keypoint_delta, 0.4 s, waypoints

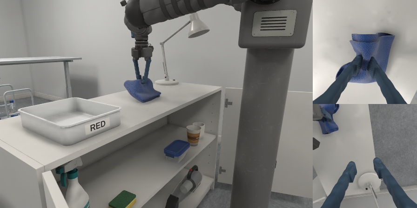R -107 -62 1276, 0 100 0, -81 0 58, 40. L -72 167 1063, -1 100 1, 80 1 -60, 11. Camera 1035, 0 26 97, 100 0 0

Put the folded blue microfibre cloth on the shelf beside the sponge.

R500500500500500500500500500 L510446492498500502505500496
